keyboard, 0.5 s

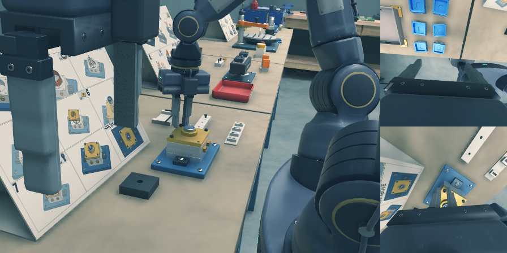R -1 326 860, -2 100 -3, 93 3 36, 14. L -65 119 268, 0 100 0, 28 0 96, 110. Base. Camera 402, 2 36 93, 100 -7 0

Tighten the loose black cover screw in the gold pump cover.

R> d2 s1 q59
